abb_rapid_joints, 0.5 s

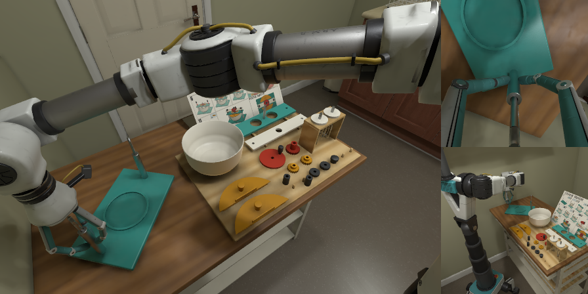R joints 79 4 -93 49 -96 81 79, 622 68 88, -1 -1 -100, -83 56 0, 14, tips 0 -15 199, 11 7 199, -11 6 198. Torso joints 493. Base. Camera 216 132 616, 35 -62 -70, -89 -45 -5
MoveAbsJ [79.3,4.4,-93.4,49.1,-95.8,80.6,79.4], vmax, fine, tool0;
g_MoveTo 14.2;
Set_thumb [0.0,-14.7,199.0];
Set_index [11.3,6.7,198.8];
Set_middle [-11.0,6.5,198.5];
Set_torso [492.6];
Set_base [0.0,0.0,0.0];

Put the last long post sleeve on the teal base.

MoveAbsJ [78.6,4.3,-93.6,48.7,-96.1,79.9,79.3], vmax, fine, tool0;
g_MoveTo 26.3;
Set_thumb [0.0,-22.6,199.1];
Set_index [18.7,10.8,199.0];
Set_middle [-17.8,10.5,198.8];
Set_base [0.1,-0.2,0.0];
